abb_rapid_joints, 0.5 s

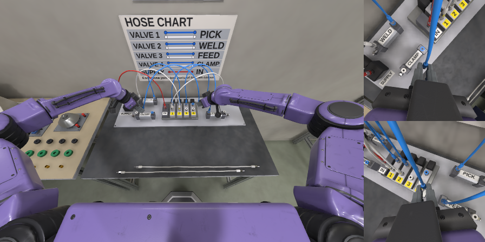R joints 100 39 64 92 -89 -38 34, 642 -111 145, 51 37 -78, 59 -81 1, 13. L joints 103 53 64 89 -53 -63 -13, 594 241 143, 21 -32 -92, -84 -54 0, 13. Torso joints 828. Base. Head 0 54. Camera 123 0 684, 58 0 -81, 0 -100 0
T_ROB_R: MoveAbsJ [99.7,39.2,63.6,91.9,-88.9,-38.1,33.7], vmax, fine, tool0;
T_ROB_R: g_MoveTo 13.1;
T_ROB_L: MoveAbsJ [102.6,52.7,63.6,88.9,-53.4,-62.9,-12.5], vmax, fine, tool0;
T_ROB_L: g_MoveTo 13.1;
Set_torso [827.9];
Set_base [0.0,0.0,0.0];
Set_head [0.1,54.4];

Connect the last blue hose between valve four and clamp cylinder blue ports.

T_ROB_R: MoveAbsJ [91.9,28.8,65.5,81.3,-116.6,-36.5,67.1], vmax, fine, tool0;
T_ROB_R: g_MoveTo 0.1;
T_ROB_L: MoveAbsJ [90.1,55.5,69.1,89.5,-58.5,-33.0,-23.9], vmax, fine, tool0;
T_ROB_L: g_MoveTo 0.0;
Set_head [-0.1,54.3];
